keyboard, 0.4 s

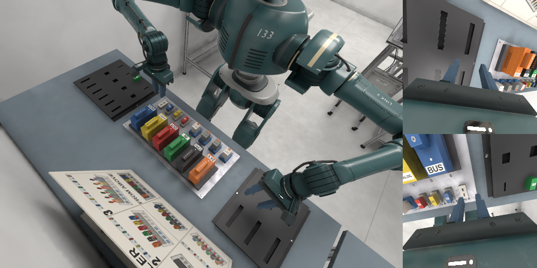R -95 606 574, 0 100 0, -75 0 66, 26. L 231 604 170, -42 91 3, -70 -34 63, 46. Base. Camera 668, 10 84 54, 99 -11 0

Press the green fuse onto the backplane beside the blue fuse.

R> a61 w62 z2
